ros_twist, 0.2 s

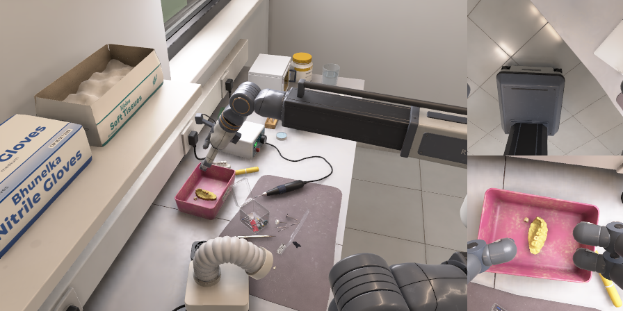R 559 -767 159, 32 -39 -86, -61 -78 12, 42, tips 0 -31 130, 12 29 131, -12 29 131. L 666 -81 248, 0 0 -100, 0 -100 0, 126, tips 0 75 145, 12 -74 147, -12 -74 147. Camera 882 68 856, -35 -71 -61, -89 46 -3

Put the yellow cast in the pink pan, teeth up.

finished: true
